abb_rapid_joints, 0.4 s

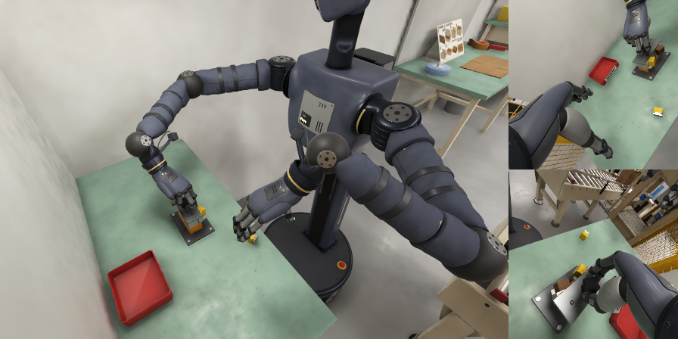R joints 88 29 -96 69 127 -73 -80, 564 -95 118, 0 0 -100, -37 93 0, 21, tips 17 29 124, 26 64 125, 6 67 125, -10 43 56, -22 41 51. L joints 70 59 -48 126 74 -86 35, 473 201 262, 0 0 -100, -91 42 0, 96, tips 15 12 123, 21 -106 124, 4 -106 125, -13 -107 122, -28 -104 102. Torso joints 727. Base. Camera 688 466 737, -43 -60 -68, -81 59 -1
T_ROB_R: MoveAbsJ [87.9,29.2,-96.3,69.2,127.3,-72.9,-79.7], vmax, fine, tool0;
T_ROB_R: g_MoveTo 21.2;
T_ROB_R: Set_thumb [16.7,29.1,123.8];
T_ROB_R: Set_index [25.6,63.7,125.1];
T_ROB_R: Set_middle [6.3,67.0,124.6];
T_ROB_R: Set_ring [-10.1,43.4,55.9];
T_ROB_R: Set_little [-21.7,41.5,50.9];
T_ROB_L: MoveAbsJ [70.2,59.1,-47.7,125.7,73.9,-86.1,35.0], vmax, fine, tool0;
T_ROB_L: g_MoveTo 96.0;
T_ROB_L: Set_thumb [15.1,12.0,123.1];
T_ROB_L: Set_index [21.1,-105.7,124.2];
T_ROB_L: Set_middle [4.0,-106.2,125.3];
T_ROB_L: Set_ring [-12.5,-106.9,121.5];
T_ROB_L: Set_little [-28.1,-104.4,102.2];
Set_torso [726.9];
Set_base [0.0,0.0,0.0];

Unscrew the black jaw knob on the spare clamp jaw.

T_ROB_R: MoveAbsJ [88.9,23.4,-97.2,60.7,130.0,-83.8,-93.5], vmax, fine, tool0;
T_ROB_R: g_MoveTo 6.3;
T_ROB_R: Set_thumb [19.6,62.6,108.9];
T_ROB_R: Set_index [21.3,45.5,118.1];
T_ROB_R: Set_middle [6.3,54.0,119.5];
T_ROB_R: Set_ring [-10.3,43.7,55.6];
T_ROB_R: Set_little [-21.3,41.5,50.9];
T_ROB_L: MoveAbsJ [70.9,58.9,-47.3,125.4,74.6,-86.8,35.0], vmax, fine, tool0;
Set_torso [721.1];
